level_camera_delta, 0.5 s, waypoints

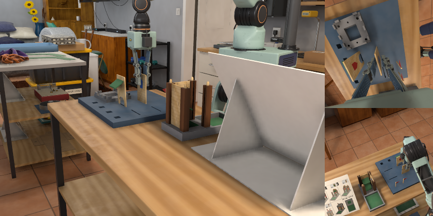R -76 251 1227, 0 100 0, 85 0 53, 20. Base. Camera 1183, 0 29 96, 100 -1 0

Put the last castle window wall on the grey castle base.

R500515499500500500500 B500500500
